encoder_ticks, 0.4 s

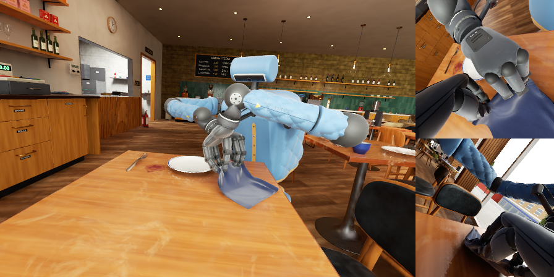R joints 106 8 -92 94 107 -30 -22, 475 198 68, -4 39 -92, -11 91 39, 0, tips 16 36 124, 24 50 125, 6 50 125, -13 48 121. L joints 105 46 -76 100 100 -86 -29, 566 208 68, -4 31 -95, -11 94 31, 0, tips 16 -41 124, 24 -54 125, 6 -53 126, -13 -47 121. Torso joints 139. Camera 991 597 279, -66 -72 -21, -75 66 7
3255,2140,1002,3115,3268,1711,1793,0,16,36,124,24,50,125,6,50,125,-13,48,121,3241,2573,1185,3182,3180,1071,1714,0,16,-41,124,24,-54,125,6,-53,126,-13,-47,121,139

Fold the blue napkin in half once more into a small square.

3226,2188,971,3147,3263,1719,1757,0,20,64,111,23,33,117,6,40,120,-13,48,121,3215,2534,1146,3180,3140,1130,1738,0,20,-68,111,23,-37,117,6,-42,120,-12,-47,121,138
